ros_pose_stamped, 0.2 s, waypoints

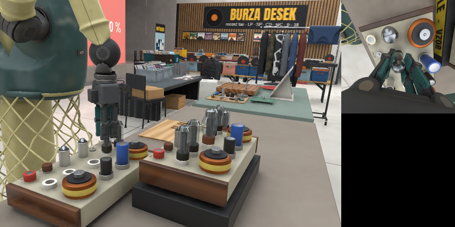R 559 -432 147, 0 0 -100, 76 -65 1, 26. Base. Camera 941 -1129 409, -25 94 -25, 96 27 4
pose: {position: {x: 0.5591, y: -0.4319, z: 0.1474}, orientation: {x: 0.908, y: 0.419, z: 0.001, w: 0.002}}
gripper: {position: 0.0255}
base: {forward: 0.0000, left: 0.0000, turn_left: 0.000}

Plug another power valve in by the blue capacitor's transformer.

pose: {position: {x: 0.5599, y: -0.4311, z: 0.1381}, orientation: {x: 0.908, y: 0.419, z: 0.001, w: 0.000}}
gripper: {position: 0.0000}
base: {forward: 0.0001, left: 0.0002, turn_left: 0.000}
